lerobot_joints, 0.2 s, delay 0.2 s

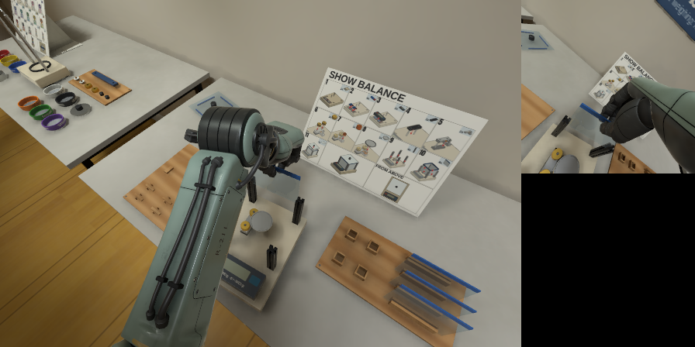R joints -36 13 97 -11 -71 14, 571 338 223, 7 1 -100, 92 38 7, 0, tips 20 47 148, 31 64 150, 8 64 149, -14 52 67. Torso joints 786. Base. Camera 347 68 661, 34 50 -79, 80 -60 -3
{"j1.pos": -36.4, "j2.pos": 12.5, "j3.pos": 97.4, "j4.pos": -10.8, "j5.pos": -70.5, "j6.pos": 13.9, "grip.pos": 0, "thumb_x.pos": 19.6, "thumb_y.pos": 47.1, "thumb_z.pos": 147.8, "index_x.pos": 30.5, "index_y.pos": 63.7, "index_z.pos": 149.5, "middle_x.pos": 8.0, "middle_y.pos": 64.1, "middle_z.pos": 149.3, "ring_x.pos": -13.6, "ring_y.pos": 52.2, "ring_z.pos": 67.3, "t1.pos": 786.5, "forward.pos": 0.0, "left.pos": 0.0, "turn_left.pos": 0.0}

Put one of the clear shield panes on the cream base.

{"j1.pos": -35.1, "j2.pos": 11.7, "j3.pos": 96.7, "j4.pos": -8.4, "j5.pos": -68.3, "j6.pos": 13.0, "grip.pos": 0, "thumb_x.pos": 20.7, "thumb_y.pos": 63.1, "thumb_z.pos": 141.9, "index_x.pos": 28.6, "index_y.pos": 54.9, "index_z.pos": 145.7, "middle_x.pos": 7.1, "middle_y.pos": 56.4, "middle_z.pos": 145.3, "ring_x.pos": -13.6, "ring_y.pos": 52.3, "ring_z.pos": 67.4, "t1.pos": 786.5, "forward.pos": 0.1, "left.pos": 0.0, "turn_left.pos": 0.0}
